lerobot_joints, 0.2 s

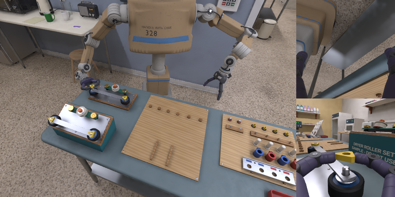R joints -27 45 -4 65 6 78 134, 296 -443 976, 79 58 21, 59 -81 0, 23, tips 0 -22 130, 0 18 131. L joints 31 65 -42 117 -78 -15 -33, 292 340 916, 9 -24 -97, 94 34 0, 126, tips 0 75 146, 0 -74 147. Torso joints 607. Base. Camera 1078 -120 1653, -70 3 -71, 4 100 0
{"right_j1.pos": -27.4, "right_j2.pos": 45.1, "right_j3.pos": -3.6, "right_j4.pos": 65.5, "right_j5.pos": 6.4, "right_j6.pos": 77.6, "right_j7.pos": 133.8, "right_grip.pos": 18, "right_thumb_x.pos": 0.0, "right_thumb_y.pos": -22.0, "right_thumb_z.pos": 129.5, "right_index_x.pos": 0.0, "right_index_y.pos": 17.8, "right_index_z.pos": 130.9, "left_j1.pos": 30.6, "left_j2.pos": 65.5, "left_j3.pos": -41.8, "left_j4.pos": 116.5, "left_j5.pos": -78.4, "left_j6.pos": -15.1, "left_j7.pos": -33.1, "left_grip.pos": 100, "left_thumb_x.pos": 0.0, "left_thumb_y.pos": 74.6, "left_thumb_z.pos": 146.0, "left_index_x.pos": 0.0, "left_index_y.pos": -74.0, "left_index_z.pos": 146.6, "t1.pos": 607.5, "forward.pos": 0.0, "left.pos": 0.0, "turn_left.pos": 0.0}

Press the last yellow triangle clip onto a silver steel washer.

{"right_j1.pos": -26.1, "right_j2.pos": 44.3, "right_j3.pos": -4.5, "right_j4.pos": 63.7, "right_j5.pos": 6.5, "right_j6.pos": 78.4, "right_j7.pos": 133.0, "right_grip.pos": 7, "right_thumb_x.pos": 0.0, "right_thumb_y.pos": -19.4, "right_thumb_z.pos": 128.6, "right_index_x.pos": 0.0, "right_index_y.pos": 12.7, "right_index_z.pos": 128.5, "left_j1.pos": 30.6, "left_j2.pos": 65.5, "left_j3.pos": -41.8, "left_j4.pos": 116.5, "left_j5.pos": -78.4, "left_j6.pos": -15.1, "left_j7.pos": -33.1, "left_grip.pos": 100, "left_thumb_x.pos": 0.0, "left_thumb_y.pos": 74.6, "left_thumb_z.pos": 146.0, "left_index_x.pos": 0.0, "left_index_y.pos": -74.0, "left_index_z.pos": 146.6, "t1.pos": 607.5, "forward.pos": 0.0, "left.pos": 0.0, "turn_left.pos": 0.0}
